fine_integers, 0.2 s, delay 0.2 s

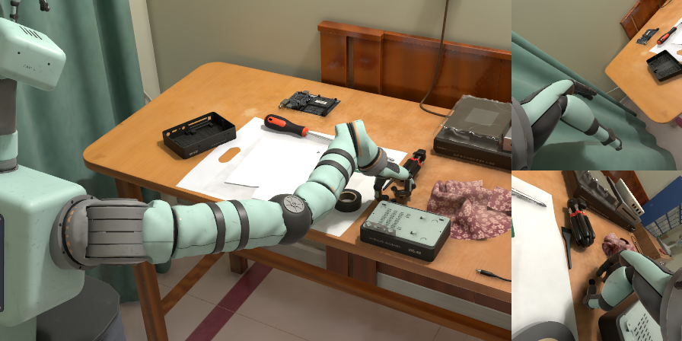R 729 -461 3, 0 0 -100, 65 -76 0, 12, tips 14 22 91, 15 57 92, 5 36 63. L 557 357 373, 0 0 -100, -100 0 0, 81, tips 13 10 103, 18 -89 104, 3 -89 105. Camera -574 -987 1017, 69 47 -55, 52 -85 -7
72863,-46125,333,-29470,-10814,-29,1191,1401,2210,9070,1452,5683,9156,500,3639,6275,55723,35661,37280,-22202,22201,31,8060,1270,1026,10333,1783,-8897,10429,342,-8945,10527

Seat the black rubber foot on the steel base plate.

72906,-46082,-72,-29519,-10766,16,1242,1401,2202,9071,1451,5640,9157,500,3642,6290,55736,35708,37258,-22204,22199,8,8060,1270,1025,10334,1783,-8896,10429,342,-8945,10527
